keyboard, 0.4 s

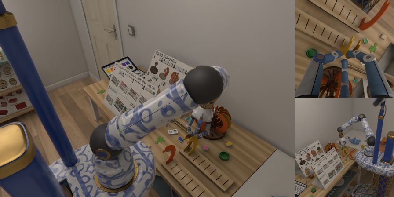R 178 686 622, -22 96 -15, -59 -1 80, 18, tips 0 -17 146, 15 8 146, -15 8 146. Base. Camera 821, -4 60 80, 100 6 0

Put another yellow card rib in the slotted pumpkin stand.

> f22 s1
